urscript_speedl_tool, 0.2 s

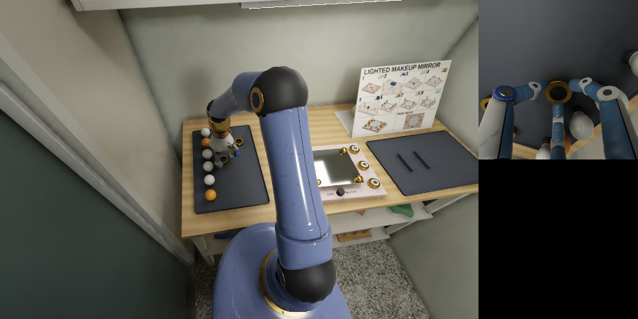R -67 673 508, 0 100 0, -98 0 -20, 36, tips 0 -26 146, 23 13 146, -22 13 146. Base. Camera 707, 0 80 60, 100 0 0

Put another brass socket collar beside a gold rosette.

speedl(in_tool([0.000, -0.001, -0.058, 0.00, 0.00, 0.00]), a=5)
rq_move(217)
set_thumb([0.000, 0.000, 0.000])
set_index([0.000, 0.000, 0.000])
set_middle([0.000, 0.000, 0.000])
set_base([0.000, 0.000, 0.00])
